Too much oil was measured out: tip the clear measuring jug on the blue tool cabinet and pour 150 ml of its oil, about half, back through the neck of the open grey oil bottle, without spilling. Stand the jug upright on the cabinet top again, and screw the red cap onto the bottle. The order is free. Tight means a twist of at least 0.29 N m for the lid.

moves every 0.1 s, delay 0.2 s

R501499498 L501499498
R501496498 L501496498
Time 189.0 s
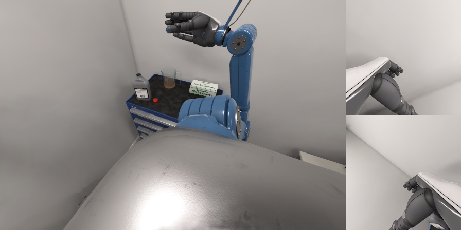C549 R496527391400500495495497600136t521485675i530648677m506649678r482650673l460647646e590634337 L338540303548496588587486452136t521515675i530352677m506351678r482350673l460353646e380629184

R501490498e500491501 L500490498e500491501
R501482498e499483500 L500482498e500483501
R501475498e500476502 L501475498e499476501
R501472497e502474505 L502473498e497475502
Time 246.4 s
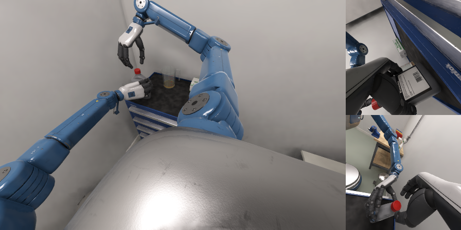C550 R442584426498600500433499426056t521527677i530605678m506605678r482606673l461609655e549560400 L441625425501521598400499502110t522498677i530367678m506366678r483366673l461369654e398586259

R501509498500487498500
R501513498500490498500
R502514498500494498500
R501514498
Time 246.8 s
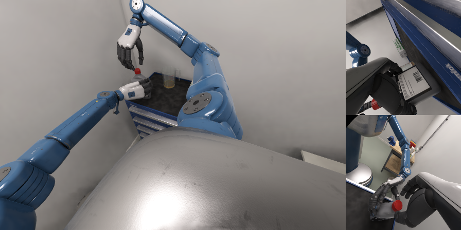C550 R442588426499600500449499414056t521527677i530605678m506605678r482606673l461609655e541565402 L441625425501521598400499502110t522498677i530367678m506366678r482366673l461369654e398587259

R501512498
R501509498
R501504498
hold
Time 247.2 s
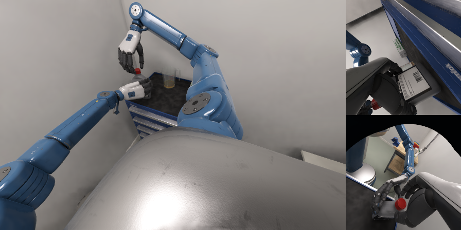C550 R442593426501600500451500413056t521527677i530605678m506605678r482606673l461609655e541566401 L441625425501521598400499502110t522498677i530367678m506366678r482366673l461369654e398586259

hold
hold
hold
hold
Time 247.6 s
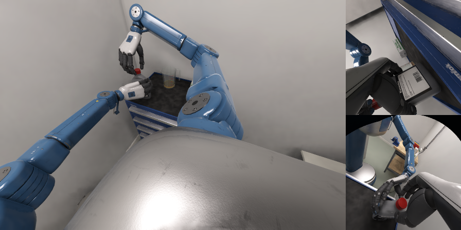C550 R442594426501600500451500413056t521527677i530605678m506605678r482606673l461609655e542566401 L441625425501521598400499502110t522498677i530367678m506366678r482366673l461369654e398586259

hold
hold
Rt500503500i500497500m500497500r500497500l500496500 Lt500460497m501513499
Rt500507500i500493500m500494500r500493500l500493500
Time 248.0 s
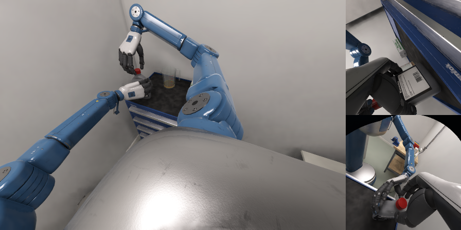C550 R442594426501600500451500413056t521527677i530605678m506605678r482606673l461609655e542566401 L441625425501521598400499502110t522498677i530367678m506366678r482366673l461369654e398586259

Rt500510500i500490500m500491500r500490500l500490500
Rt500511500i500489500m500490500r500490500l500490500
Rt500511500i500494500m500489500r500490500l500494500
Rt500504500i500499500m500495500r500495500l500495500
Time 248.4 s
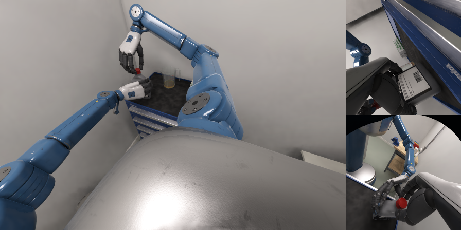C550 R442594426501600500451500413036t521537677i530595678m506596678r482596673l461598655e542566401 L441625425502521598400499502110t522498677i530367678m506367678r482367673l461369654e398587259

Rt501504498i500495498m500500499r500495500l500495500
Rt502519494i499488497m500496498
Rt503531490i499482495m500493497
Rt503531490i499482495m500492497
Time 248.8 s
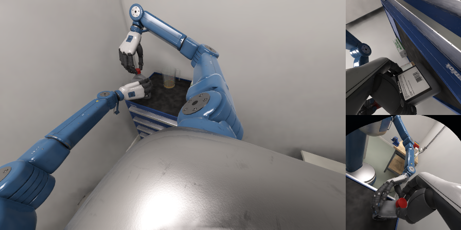C550 R442594426501600500451500413032t522540676i530593678m506594678r482589673l461592655e542566401 L441625425502521598400499502110t522498677i530367678m506367678r482367673l461369654e398587259

R501498498t502525492i499483495r500499500l500499500 Li499521501m500512500
hold
hold
R501498498501513500500
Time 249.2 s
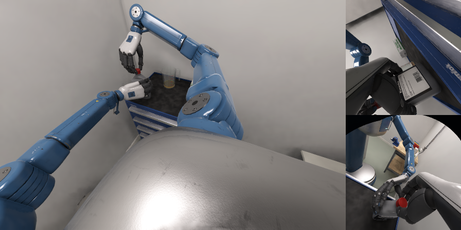C550 R442594426501600499451500413030t521542676i530593678m505594678r482587673l461590655e542566401 L441625425502521598400499502110t522498677i529367678m506366678r482367673l461369654e398587259

R501498498501525500500
R502498498501530501500t502526492m501492497
R501497498501530502500t503530490i499481494m501490497 L502498498
R500497498501531502500t504533488i499479493
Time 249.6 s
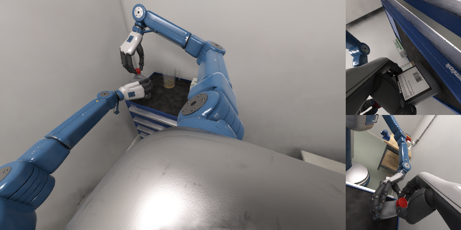C550 R442594425502600500429501430030t521542676i530593678m505593678r482587673l461590655e553559399 L441625425502521598400499502110t522498677i529367678m506366678r482367673l461369654e398587259

R500497498501531502500t504535487i499478493m500489496e534462487 L501498497
R500497498501532502500
R500497498501534502500
R500498498501534502500
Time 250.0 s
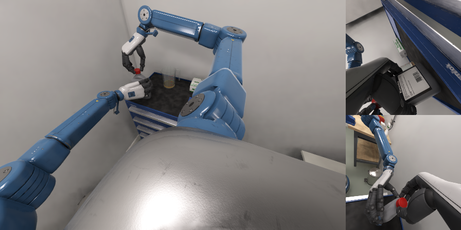C550 R442594425502600499406501467029t521542676i531592678m505593678r482587673l461590655e567543394 L441625425502521598400499502110t522498677i529367678m505367678r482367673l461369654e398587259

R499497498501534502500e516466486 L501499497
R499497498502532501500
R499497498502530501500
R499497498502529501500
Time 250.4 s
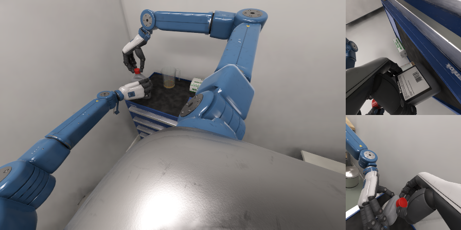C550 R441594425501600499401501515029t521542676i531592678m505593678r482587673l461590655e575528388 L441625425502521598400499502110t522498677i529367678m505367678r482367673l461369654e398587259

R499497499501528501500 L501499498
R499497499501528501500
R499497499501528500500
R499497499501529500500 Lt499459498r501507501
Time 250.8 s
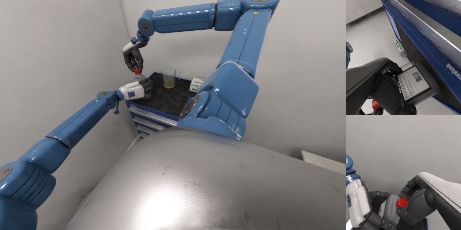C550 R441594425500600499416501554029t521542676i531592678m505593678r482587673l461590655e575519385 L441625425502521598400499502110t522498677i529367678m505367678r482367673l461369654e399587260

R499497499501528500500
R500497499501518500500
R500497498501507500500 Lr501505500
hold
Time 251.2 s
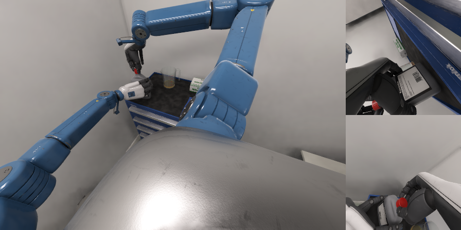C550 R440595425500600499441500581029t520542676i531592678m505594678r482587673l461590655e571519387 L441625425502521598400500502110t522498677i529367678m505367678r482367673l461369654e399587260

hold
Rt504526492i498483495m501491497
Rt501509498i499494499m500497499
Rt500499500i501500500m500501500
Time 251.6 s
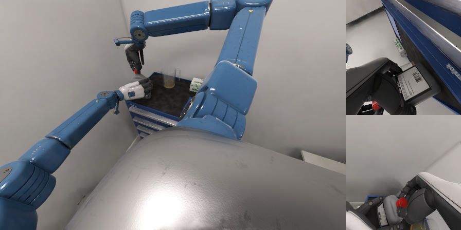C550 R440595425500600500442500581029t520542676i530592678m505594678r482587673l461590655e570519387 L441625425502521598400499502110t521498677i529367678m505367678r482367673l461369654e398587259

Ri501501500r500501500l500501500
Rm500501500r500502500l500502500
Rt500501500i500502500m500501500r500502500 L500498498
Rt501499499i500503500m500503500r500504500l500504500
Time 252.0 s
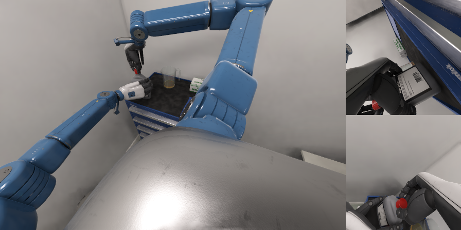C550 R440594425500600500442500581034t519539676i531593678m505595678r482588673l461591655e570519387 L441625425502521598400499502110t521498677i529367678m505367678r482367673l461369654e398587259

Rt501494500i499506500m500506500r500508500l500508500
Rt502494500r500511500l500511500
Rt502495500m501502500
Rt501499500
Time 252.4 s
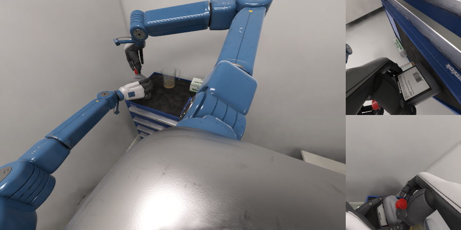C550 R440594425500600500442500581045t520533676i530599678m505600678r482597673l461600655e570519387 L441625425502521598400499502110t521498677i529367678m506367678r482366673l461369654e398587259

hold
hold
hold
R501498498500498500500
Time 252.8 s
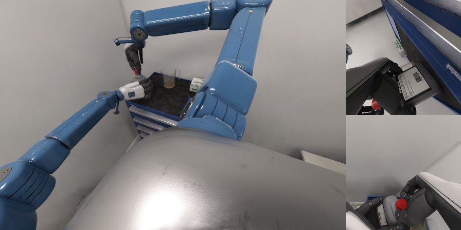C550 R440594425500600500442500581046t522532676i530600678m506600678r482601673l461604655e570519387 L441625425502521598400499502110t521498677i529367678m506367678r482366673l461369654e398587259

R501499498500487500500
R502499498500475500500
R503498499500469500500
R503497499500469500500 L501498498
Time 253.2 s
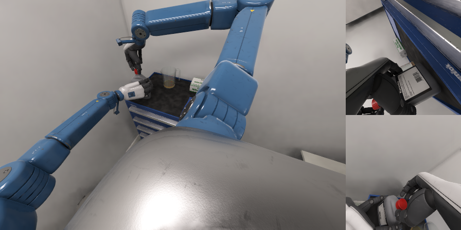C550 R440595425501600500428501569046t522532676i530600678m506600678r482601673l461604655e573518386 L441625425502521598400499502110t521498677i529367678m506367678r483366673l461369654e398587259

R502498499500471501500
R501499499500472501500
R502499499500472500500 Lt501460498r501506501
R502499498499471500500
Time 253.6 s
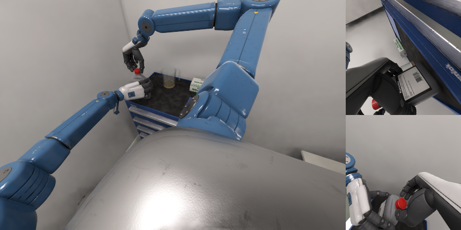C550 R441594425500600501405500532046t522532676i530600678m506600678r482601673l461604655e576522385 L441625425502521598400499502110t521498677i529367678m506367678r483366673l461369654e398587259

R502499498499468500500
R502499499499466500500
R502499499499465499500
R502500498499465499500
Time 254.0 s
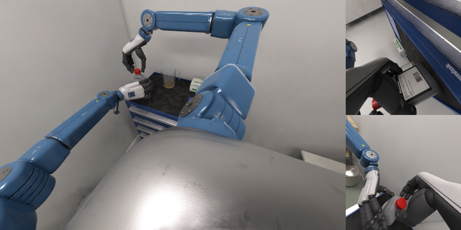C550 R441594425499600501401500487046t522532676i530600678m506600678r482601673l461604655e573534390 L441625425502521598400499502110t522498677i529367679m506367678r483367673l461369654e398587259

R501499498499467499500
R502499499499468498500
R502500499499469498500
R501501498500470498500
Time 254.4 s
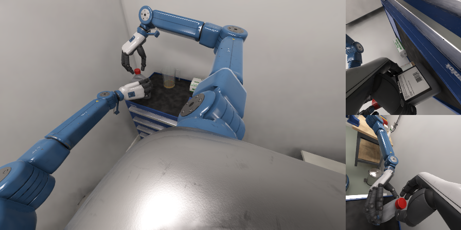C550 R442594425498600500418499443046t522532676i530600678m506600678r482601673l461604655e561550397 L441625425502521598400499502110t522498677i529367679m506367678r483367673l461369654e398587259

R501500498500469497500
R501499498500468497500
R501499498500478497500
R501499498500491497500
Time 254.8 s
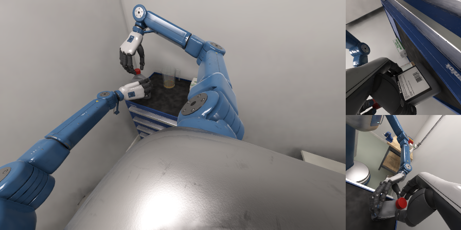C550 R442594426498600500451499413046t522532676i530600678m506600678r482601673l461604655e543566401 L441625425502521598400499502110t522498677i529367679m506367678r483367673l461369654e398587259

hold
hold
Rt500501501i500497500m500498500r500498500l500498500 L501498498
Rt500505501i500494500m500495500r500495500l500495500
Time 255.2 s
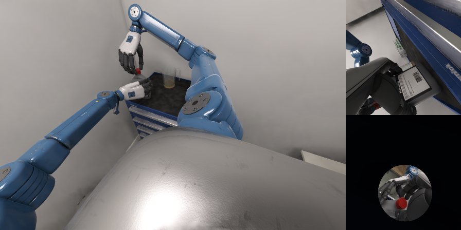C550 R442594426500600500458500409046t522532676i530600678m506600678r482601673l461604655e539568402 L441625425502521598400499502110t522498677i529367679m506367678r483367673l461369654e398587259

Rt500508500i500491500m500492500r500492500l500492500 Lr500505500
Rm500495500r500494500l500495500
Rt500506500i500498500m500495500r500495500l500495500
Rt500505499i499495499m500498500r500494500l500494500
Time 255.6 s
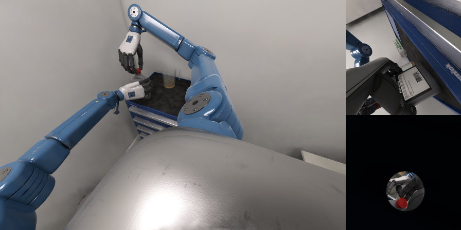C550 R442594426501600500458500409033t522538677i530593679m506594678r482593673l461597655e538568402 L441625425502521598400499502110t522498677i529367678m506367678r483366673l461369654e398587259

Rt501520495i499488497m500495498l500494500
R501499498t503532489i499481494m500491496r500496500
hold
Rt503532489i499479493m501489496r500498500l500498500
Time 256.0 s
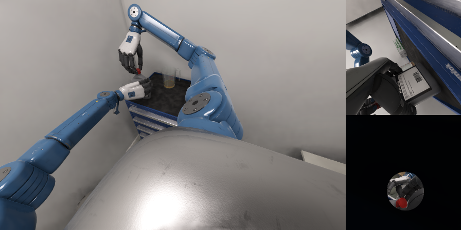C550 R442594426501600500458500409030t521541677i530592679m505593678r482587673l461590655e538568402 L441625425502521598400499502110t522498677i529367679m506367678r483367673l461369654e398587259

hold
hold
R501498498501513500500t503531490i499480494
R501498498501526500500
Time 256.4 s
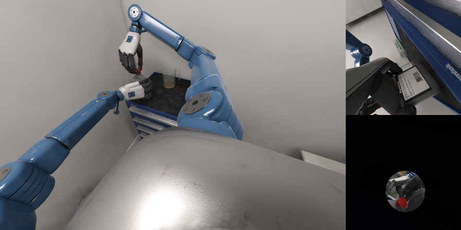C550 R442594426501600500458500409029t522542676i530592678m506593678r482586673l461588655e538568402 L441625425502521598400499502110t522498677i529367679m506367678r483367673l461369654e398587259

R502498498501531501500
R501498498501531502500t503530490m500490497
R500498498501530502500t503529491i498481495 L501498498
R500498498500529502500t503528491i498482495
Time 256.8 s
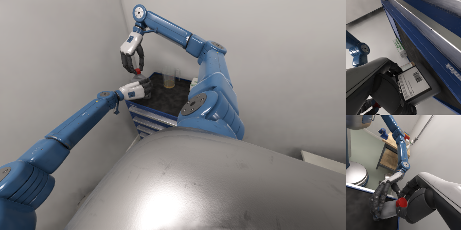C550 R442594425502600500426501432029t521541677i531592678m506593678r482585673l461588655e554558399 L441625425502521598400499502110t522498677i529367679m506367678r482367673l461369654e398587259

R500498498501530502500t503527492
R500498499501532502500t502526492i499483495m501491497e528458485
R500498498501533502500t502525492m501492497
R500498499501534502500t502524493i499484495
